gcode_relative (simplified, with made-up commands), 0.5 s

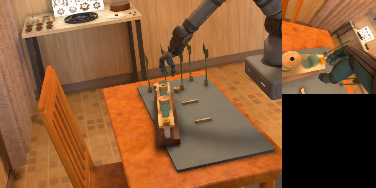R 515 -82 170, -8 -2 -100, 56 -83 -3, 34, tips 13 17 104, 18 63 105, 3 64 105. Base. Camera 752 1483 845, -6 -90 -43, -99 12 -11

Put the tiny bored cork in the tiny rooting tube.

G91 G1 X-21.8 Y-46.4 Z-16.7 A-0.6 B2.6 C-18.2 S35.5
M100 (thumb) 0.0 -4.3 0.8
M100 (index) 0.0 2.8 0.5
M100 (middle) 0.0 0.4 0.9
